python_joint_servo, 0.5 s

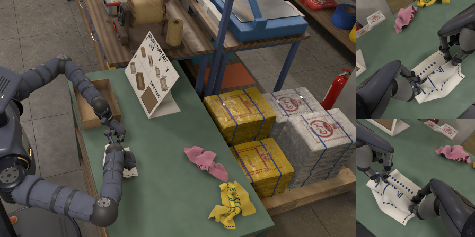R joints 94 41 -105 114 71 -55 75, 481 -67 912, -29 22 -93, 95 20 -24, 0, tips 17 35 125, 21 51 126, 8 50 125, -10 42 56, -22 41 51. L joints 84 41 -92 113 67 -63 72, 484 56 913, -28 -22 -93, -95 21 24, 1, tips 15 -36 124, 26 -50 126, 6 -54 126, -10 -43 56, -22 -42 51. Torso joints 669. Base. Camera 226 -1037 2270, 33 62 -72, 93 -36 11
right.servo_j([1.641, 0.721, -1.828, 1.991, 1.241, -0.968, 1.302])
right.gripper.move(0.000)
right.move_thumb(0.017, 0.035, 0.125)
right.move_index(0.021, 0.051, 0.126)
right.move_middle(0.008, 0.050, 0.125)
right.move_ring(-0.010, 0.042, 0.056)
right.move_little(-0.022, 0.041, 0.051)
left.servo_j([1.466, 0.708, -1.614, 1.976, 1.178, -1.101, 1.254])
left.gripper.move(0.001)
left.move_thumb(0.015, -0.036, 0.124)
left.move_index(0.026, -0.050, 0.126)
left.move_middle(0.006, -0.054, 0.126)
left.move_ring(-0.010, -0.043, 0.056)
left.move_little(-0.022, -0.042, 0.051)
torso.move(0.669)
base.move(0.000, 0.000, 0.000)

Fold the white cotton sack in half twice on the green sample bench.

right.servo_j([1.673, 0.777, -1.839, 2.202, 1.287, -1.040, 1.440])
right.move_thumb(0.018, 0.061, 0.115)
right.move_index(0.020, 0.037, 0.120)
right.move_middle(0.006, 0.040, 0.119)
right.move_little(-0.021, 0.041, 0.051)
left.servo_j([1.480, 0.759, -1.620, 2.182, 1.243, -1.183, 1.399])
left.gripper.move(0.000)
left.move_thumb(0.018, -0.060, 0.115)
left.move_index(0.020, -0.037, 0.120)
left.move_middle(0.005, -0.041, 0.119)
left.move_little(-0.021, -0.042, 0.051)
torso.move(0.668)
